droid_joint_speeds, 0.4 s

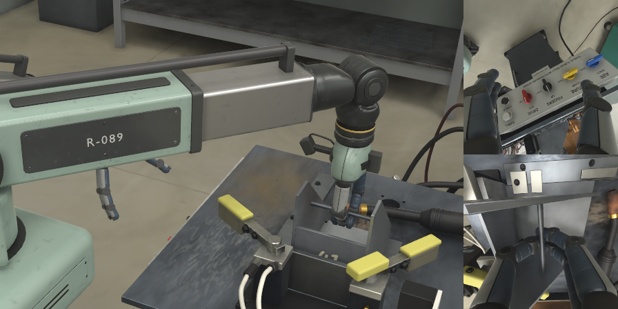R joints 40 89 151 0 -89 -40, 487 -539 834, 0 -1 -100, 100 0 0, 0, tips 0 0 142, 12 0 144, -12 0 144. L joints -10 69 174 40 -60 143, 624 -74 674, 12 -59 -80, 85 -36 39, 126, tips 0 75 146, 12 -74 147, -12 -74 147. Torso joints 576. Camera -494 -750 1510, 80 34 -50, 41 -91 4

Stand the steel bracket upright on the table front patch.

[0.00, 0.11, 0.000, 0.00, -0.11, 0.00, 1.00, 0.000, 0.000, 0.000, 0.000, 0.000, 0.000, 0.000, 0.000, 0.000, 0.00, 0.00, -0.002, 0.00, 0.00, -0.01, 0.00, 0.000, 0.000, 0.000, 0.000, 0.000, 0.000, 0.000, 0.000, 0.000, 0.001]
